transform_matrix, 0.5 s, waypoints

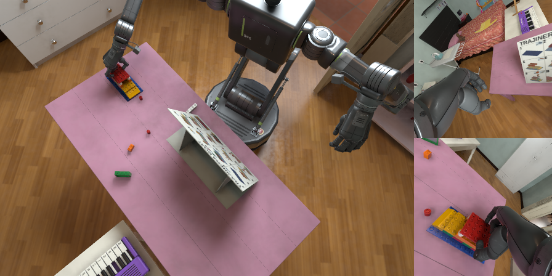R 451 -513 75, 1 0 -100, 97 -22 1, 31, tips 16 16 107, 16 79 109, 6 45 63, -10 43 56, -22 42 51. L 389 428 409, 0 0 -100, -97 -25 0, 26, tips 15 -26 124, 21 -67 126, 4 -67 125, -12 -68 122, -28 -70 109. Base. Camera 894 245 1223, -32 -18 -93, -54 84 3
right matrix: 0.222 0.975 0.011 0.451 0.975 -0.222 0.000 -0.513 0.003 0.011 -1.000 0.075; gripper: 0.031; thumb: 0.016 0.016 0.107; index: 0.016 0.079 0.109; middle: 0.006 0.045 0.063; ring: -0.010 0.043 0.056; little: -0.022 0.042 0.051
left matrix: 0.249 -0.968 0.000 0.389 -0.968 -0.249 -0.005 0.428 0.005 0.001 -1.000 0.409; gripper: 0.026; thumb: 0.015 -0.026 0.124; index: 0.021 -0.067 0.126; middle: 0.004 -0.067 0.125; ring: -0.012 -0.068 0.122; little: -0.028 -0.070 0.109
base: 0.000 0.000 0.000

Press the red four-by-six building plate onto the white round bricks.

right matrix: 0.223 0.975 0.010 0.449 0.975 -0.223 -0.001 -0.512 0.002 0.010 -1.000 0.076; gripper: 0.046; thumb: 0.015 0.006 0.121; index: 0.016 0.091 0.125; middle: 0.007 0.044 0.071; ring: -0.010 0.041 0.063; little: -0.021 0.039 0.057
left matrix: 0.249 -0.968 0.002 0.387 -0.968 -0.249 -0.006 0.430 0.007 0.000 -1.000 0.409; ring: -0.012 -0.069 0.122
base: 0.000 0.000 -0.001
